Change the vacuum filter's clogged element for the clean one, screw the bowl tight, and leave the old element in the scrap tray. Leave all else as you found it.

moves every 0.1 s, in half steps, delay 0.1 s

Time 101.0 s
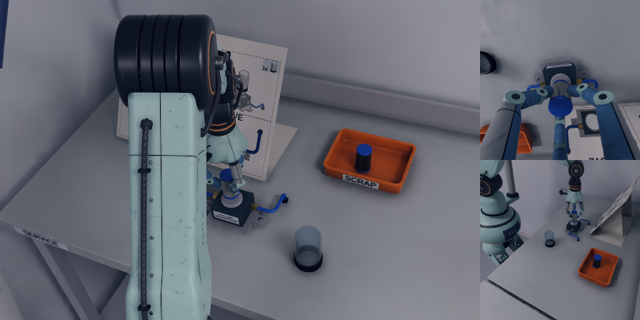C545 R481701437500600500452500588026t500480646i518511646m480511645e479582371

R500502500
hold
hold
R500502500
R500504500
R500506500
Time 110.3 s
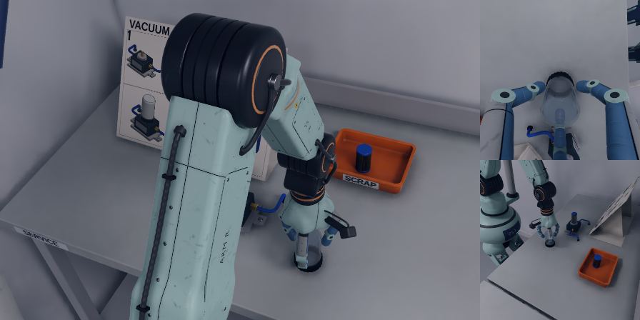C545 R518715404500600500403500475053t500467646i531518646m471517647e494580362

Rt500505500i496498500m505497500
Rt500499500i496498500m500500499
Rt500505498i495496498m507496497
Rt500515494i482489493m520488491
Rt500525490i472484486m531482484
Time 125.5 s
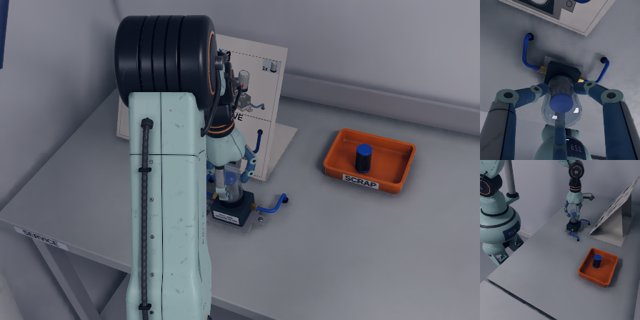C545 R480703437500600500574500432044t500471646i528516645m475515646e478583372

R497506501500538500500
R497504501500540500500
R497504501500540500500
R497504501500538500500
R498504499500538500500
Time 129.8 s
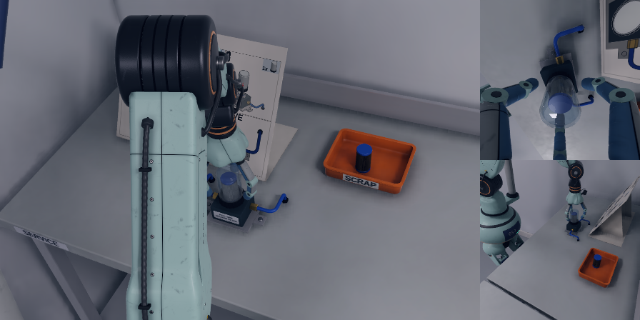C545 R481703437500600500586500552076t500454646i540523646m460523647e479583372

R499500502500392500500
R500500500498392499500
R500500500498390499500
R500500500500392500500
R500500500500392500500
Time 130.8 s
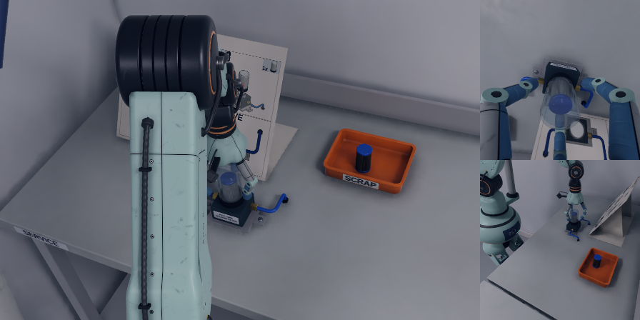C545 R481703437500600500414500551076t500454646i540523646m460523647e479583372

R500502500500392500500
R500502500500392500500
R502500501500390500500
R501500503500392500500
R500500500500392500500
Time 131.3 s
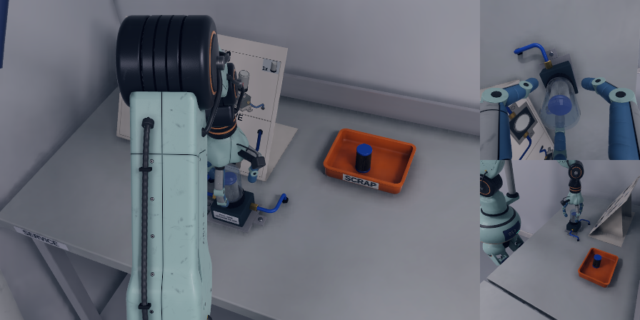C545 R481703437500600500412500452076t500454646i540523646m460523647e479583372

R498500499500390500500
R498500499500400500500
R500500500500438500500
R500500500500478500500
hold
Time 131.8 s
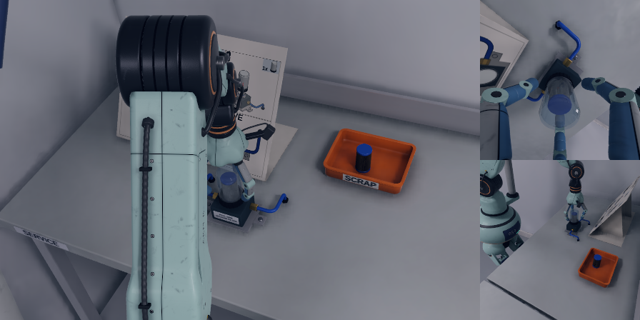C545 R481703437500600500473500404076t500454646i540523646m460523647e479583372

hold
Rt500505500i496498500m505498500
hold
Rt500505500i496498500
Rt500505500i496497500m504497500
Rt500505500i496497500m504497500
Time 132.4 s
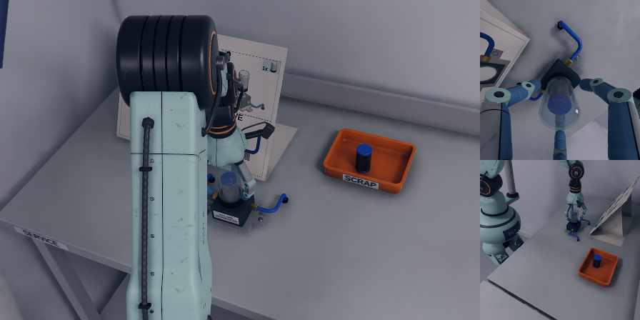C545 R481703437500600500473500404067t500458646i537521647m465521647e479583372

Rt500505500i496497500m504497500
Rt500505500i496498500m505497500
Rt500505500i496498500m505497500
Rt500505500i496498500m505497500
Rt500505500i496498500m505497500
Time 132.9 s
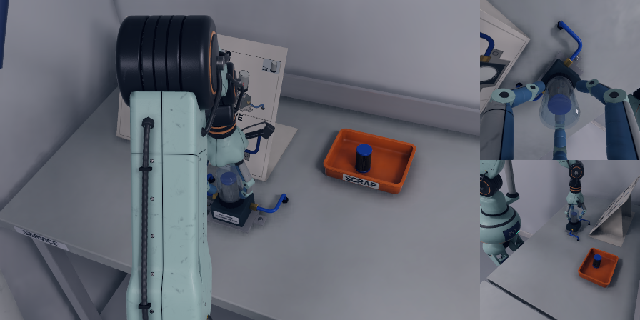C545 R481703437500600500473500404053t500466646i531518647m471517647e479583372

Rt500502500i496498500m501500500
Rt500499500i496498500
Ri496498500
Rt500506498i494497498m509495497
Rt500517494i482490492m521488491
Rt500526490i471483484m531482483
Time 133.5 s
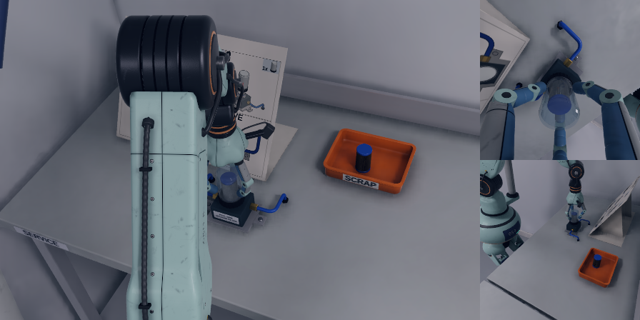C545 R481703437500600500473500404046t500468646i526515646m473516647e479583372

Rt500527489i469482482m533481481
R501500498500504500500
R501502498500514500500t500525489
R501504498500532500500
R501502498500552500500m531480482
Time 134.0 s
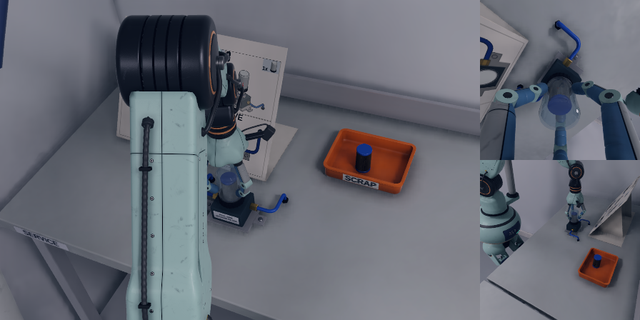C545 R481703437500600500462500408044t500470646i526514646m474516646e479583372

R501502498500564500500
R501502498500568500500
R501502498500568500500
R500502500500570500500
R502502501498570499500
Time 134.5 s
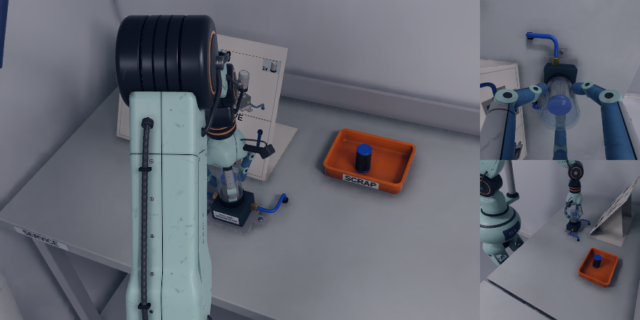C545 R481703437500600500415500447044t500470646i526514646m474516646e479583372

R502502501498570499500
R501502498500568500500
R501502498500568500500
R500502500500568500500i469484483
R503502499500568500500
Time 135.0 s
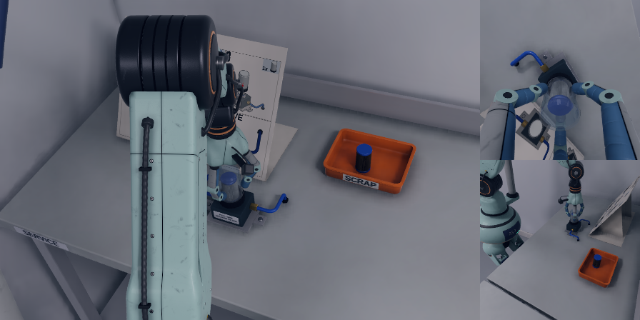C545 R481704437500600500400500509044t500470646i526515646m474516646e479583372

R503502499500570500500
R503502499500570500500
R503502499500568500500
R500500500500568500500
R500500500500568500500
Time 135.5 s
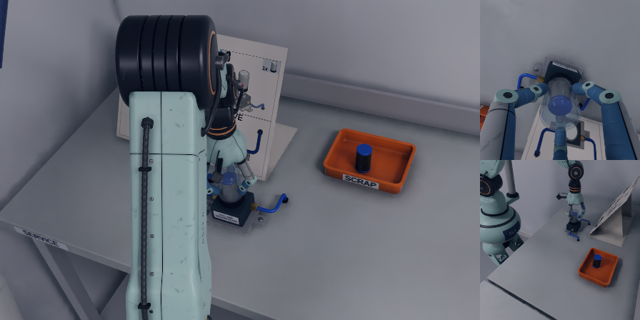C545 R481704437500600500427500568044t500470646i526515646m474517646e479583372

R503500499500568500500
R503500499500568500500
R501500498500568500500
R501500498500568500500
R501500498500568500500
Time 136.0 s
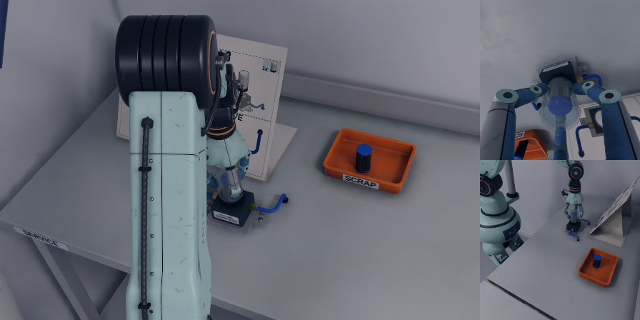C545 R481704437500600500483500599044t500470646i526515646m474517646e479583372

R501500498500566500500
R501500498500568500500
R501500498500568500500
R501500498500568500500
R500500500500568500500
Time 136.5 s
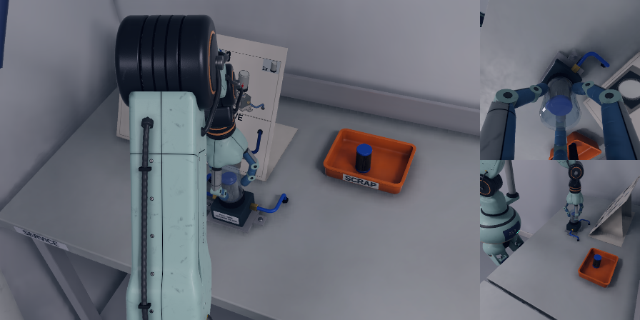C545 R481704437500600500546500589044t500470646i526515646m474517646e479583372

R500500500499568502500
R501500498499568502500i468485482m531479481
R501500498500568500500
R501500498500568500500
R501500498500568500500
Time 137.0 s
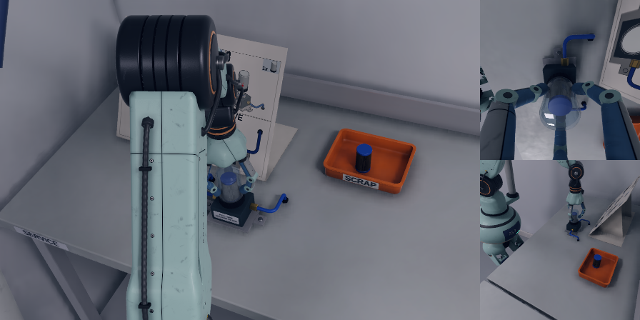C545 R481704437500600500590500543044t500470646i526515646m474516646e479583372

R501500498500568500500
R501500498500568500500
R501500498500568500500
R501500498500568500500
R501500498500568500500
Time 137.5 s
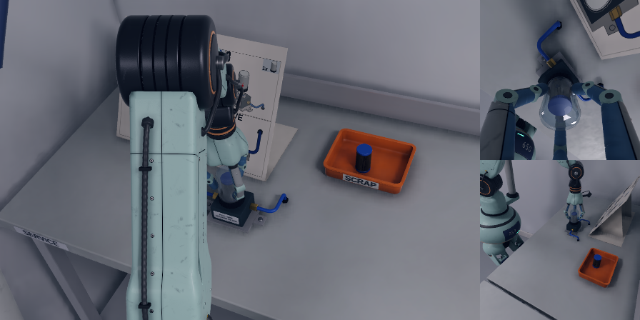C545 R481704437500600500598500480044t500470646i526515646m474516646e479583372

R501500498500568500500
R501500498500568500500
R501500498500566500500
R501500498500566500500
R501500498500568500500
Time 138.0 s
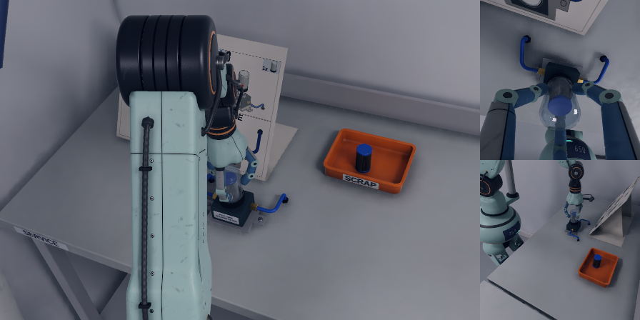C545 R481704438500600500566500425044t500470646i526515646m474516646e479583372

R501500496500568500500
R501498496500568500500
R501498498500552500500
R501498498500526500500
hold
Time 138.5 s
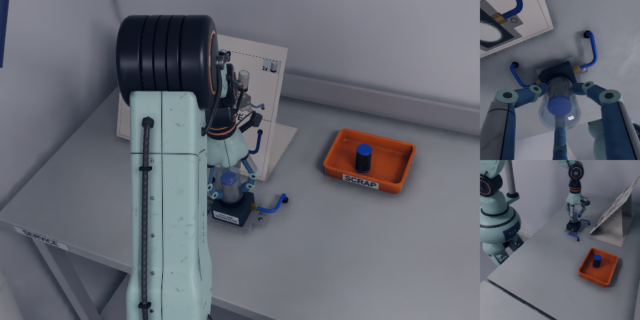C545 R481704437500600500521500402044t500470646i525515646m473515646e479583372

hold
Rt500519493i475489489m525485488
Rt500507498i491496497m509495497
Rt500499500i501500500m499500500
Rt500497500i503502500m497501500
Rt500496500i504503500m496502500
Rt500485500i514509500m487508500
Rt500484500i512507500m488507500
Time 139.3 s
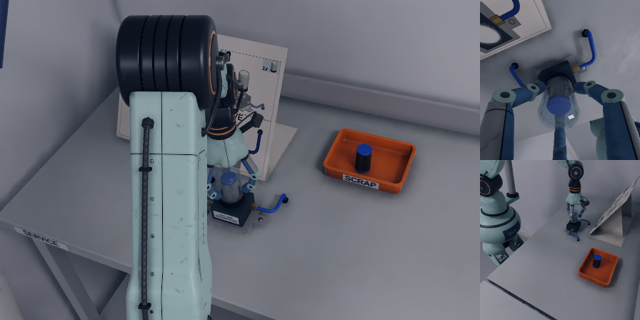C545 R481703437500600500521500402057t500463646i531518646m468518647e479583372

Rt500490500m491505500
Rt500498500m497502500
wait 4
R498500499
hold
hold
R500498500
hold
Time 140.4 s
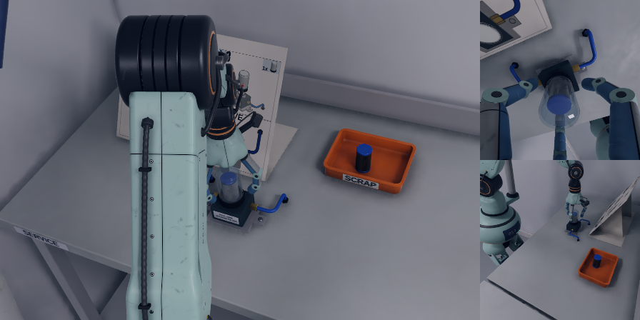C545 R481703437500600500522500402077t500453647i540523646m460523647e479583372

hold
R500500500500454500500
R500500500500408500500
R500500500500394500500
R500500500500392500500
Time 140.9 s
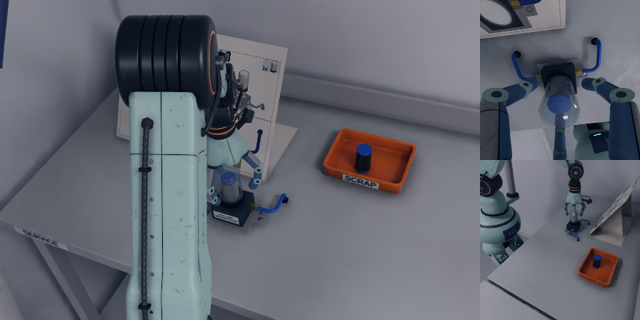C545 R481703437500600500562500421077t500453647i540523646m460523647e479583372

R500500500500392500500
R500500500500390500500
R500500500500390500500
R502500501500392500500
R502500501500394500500
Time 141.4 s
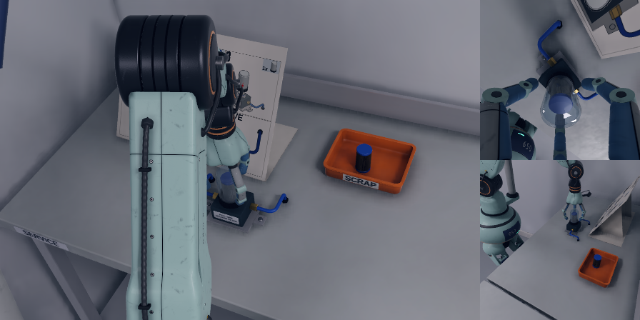C545 R481703437500600500599500513077t500453647i540523646m460523647e479583372

R499500502500390500500
R499500502498390499500
R500500500498392499500
R500500500500392500500
R500500500500392500500
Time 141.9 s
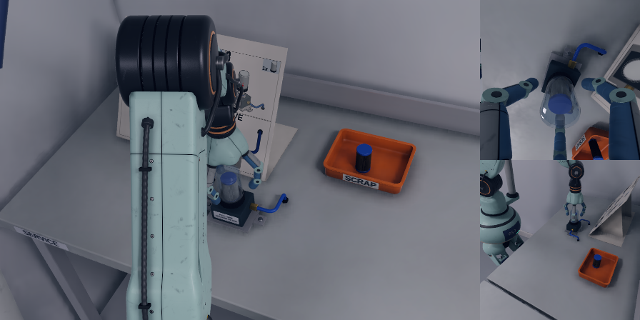C545 R481703437500600500539500592077t500453647i540523646m460523647e479583372

R500500500500392500500
R498500499500392500500
R500500500500392500500
R500500500500392500500
R500500500500390500500
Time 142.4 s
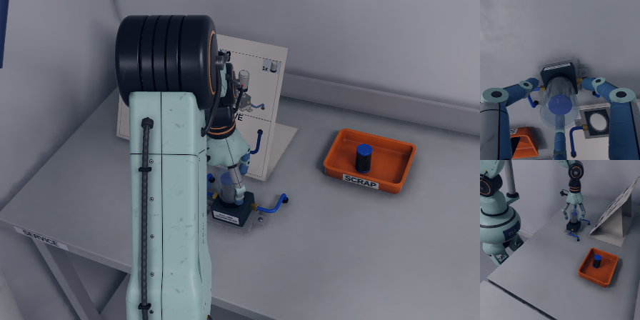C545 R481703437500600500441500581077t500453647i540523646m460523647e479583372

R500500500500392500500
R500500500500390500500
R500500500500392500500
R501500498500392500500
R501500498500390500500
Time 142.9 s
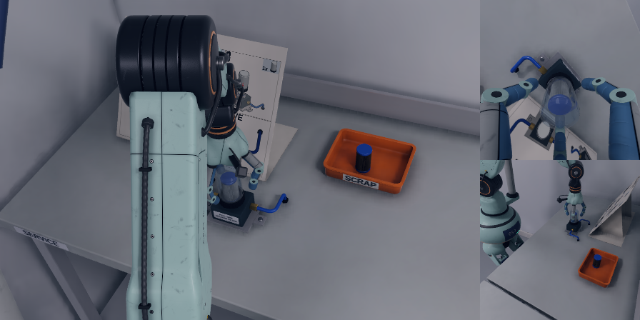C545 R481703437500600500400500491077t500453647i540523646m460523647e479583372

R500500500500392500500
R500500500501392498500
R500500500501392498500
R500500500500398500500
R500500500500438500500
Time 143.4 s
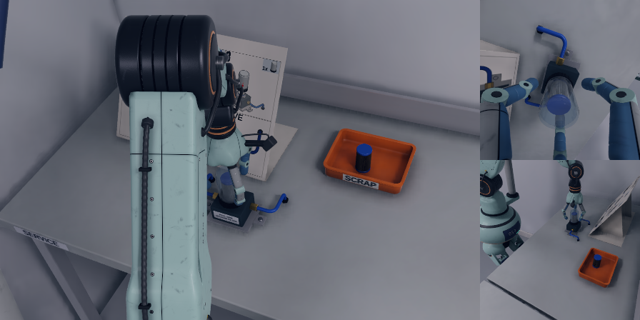C545 R481703437500600500456500410077t500453647i540523646m460523647e479583372

R500500500500478500500
hold
hold
Rt500505500i496497500m504497500
hold
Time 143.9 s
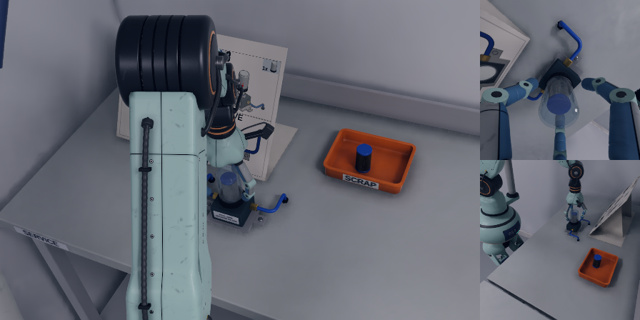C545 R481703437500600500474500403076t500454647i540523646m460523647e479583372

Rt500505500m504497500
Rt500505500i496498500m505498500
Rt500505500i496498500m505498500
Rt500505500i496498500m505498500
Rt500505500i496498500m505497500
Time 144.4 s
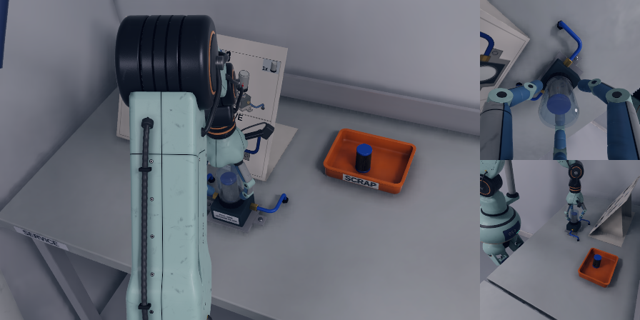C545 R481703437500600500474500404060t500462647i534519646m467519647e479583372

Rt500505500i496498500m505497500
Rt500505500i496498500m505497500
Rt500505500i496498500m505497500
Rt500499500i496498501m505497500
Rt500499500m500499500
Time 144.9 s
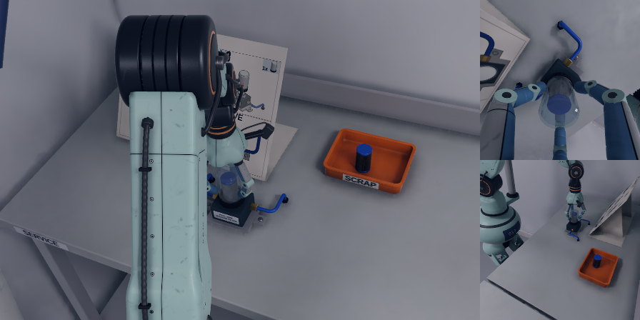C545 R481703437500600500474500404049t500467647i529517646m472516647e479583372

Ri496498500
Ri495497500
Rt500501499i499499499m502499499
Rt500511497i488493495m515492495
Rt500521493i476486488m526485488
R500500500500502500500t500527489i468481481m534481481
R502502501500510500500m532481481
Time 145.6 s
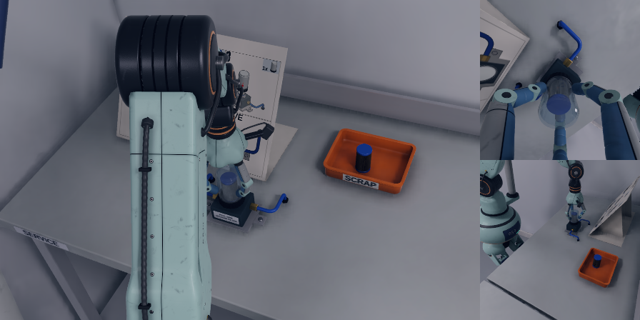C545 R481703437500600500473500404044t500468646i525515646m474516647e479583372

R501504503500522500500t500526489i470482482
R501502503500540500500m531480481
R501502503500556500500m530479481
R499502502500564500500
R500502500500566500500
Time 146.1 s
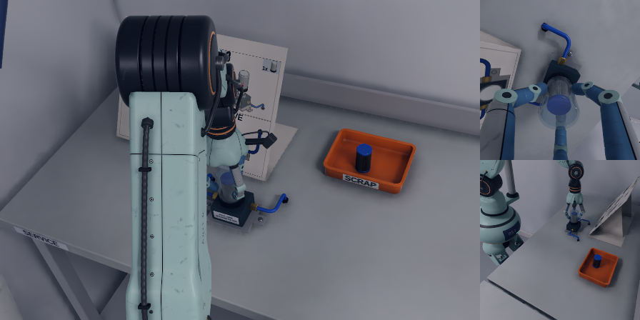C545 R481703437500600500437500422044t500469646i525515646m475516646e479583372

R502502501500568500500
R502502501500568500500
R502502501500566500500
R502502501500566500500
R502502501500566500500
